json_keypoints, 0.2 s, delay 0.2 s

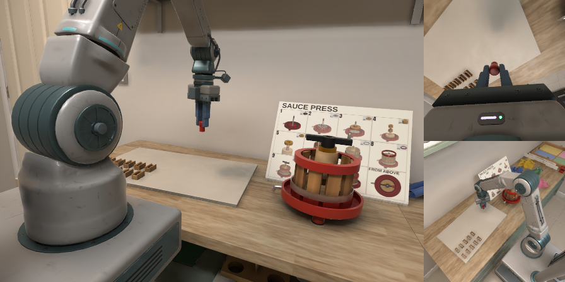R 539 15 200, 0 0 -100, -44 -90 0, 22. Base. Camera -193 -337 344, 89 38 -24, 41 -91 4
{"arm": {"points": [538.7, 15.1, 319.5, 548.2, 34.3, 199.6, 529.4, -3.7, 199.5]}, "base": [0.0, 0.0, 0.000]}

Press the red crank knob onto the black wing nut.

{"arm": {"points": [535.6, -82.8, 343.3, 541.5, -74.1, 223.4, 530.1, -90.5, 223.3]}}
